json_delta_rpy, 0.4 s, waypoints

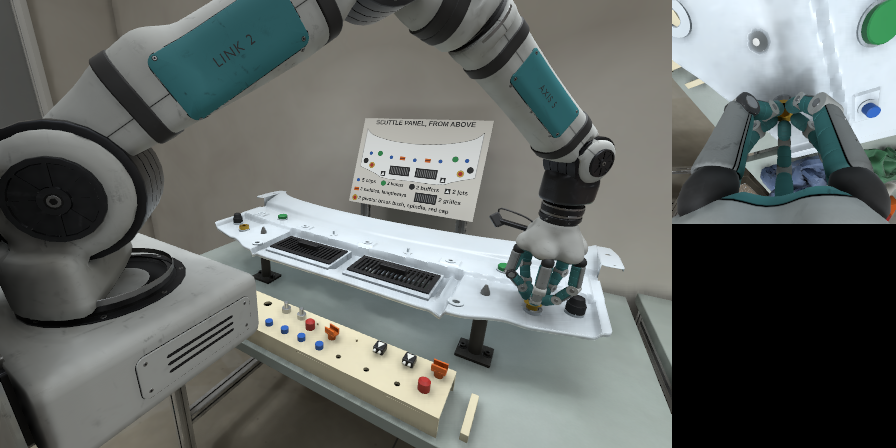R 568 -396 173, 7 4 -100, 30 -95 -2, 15, tips 0 -14 144, 16 -5 145, 10 13 145, -9 13 144, -15 -5 144. Base. Camera -66 -357 485, 80 50 -33, 53 -85 1

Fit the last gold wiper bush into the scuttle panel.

{"arm": {"position": {"x": -0.5, "y": 0.9, "z": -9.9}, "rotation": {"roll": 0.1, "pitch": 0.0, "yaw": 0.0}, "grip": 0.00, "thumb": {"thumb_x": 0.0, "thumb_y": 20.0, "thumb_z": -13.6}, "index": {"index_x": -29.8, "index_y": 9.7, "index_z": -23.5}, "middle": {"middle_x": -18.7, "middle_y": -25.6, "middle_z": -24.2}, "ring": {"ring_x": 17.1, "ring_y": -24.2, "ring_z": -22.4}, "little": {"little_x": 28.9, "little_y": 9.8, "little_z": -22.3}}}
